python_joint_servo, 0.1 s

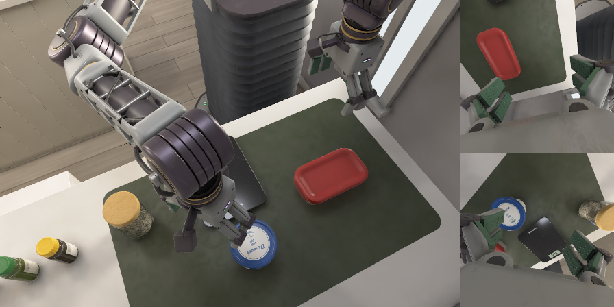R joints 72 48 -52 74 70 -110 74, 665 -411 210, 0 0 -100, -82 -57 0, 112. L joints 98 15 -89 90 -82 93 -15, 527 -60 220, 0 0 -100, -100 0 0, 112. Torso joints 330. Camera 824 -425 712, -45 18 -88, 42 91 -4
right.servo_j([1.263, 0.836, -0.900, 1.290, 1.229, -1.915, 1.288])
right.gripper.move(0.112)
left.servo_j([1.719, 0.267, -1.556, 1.564, -1.432, 1.620, -0.268])
left.gripper.move(0.112)
torso.move(0.330)

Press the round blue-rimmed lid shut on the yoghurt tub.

right.servo_j([1.262, 0.834, -0.900, 1.289, 1.229, -1.915, 1.288])
left.servo_j([1.719, 0.267, -1.556, 1.565, -1.432, 1.620, -0.267])
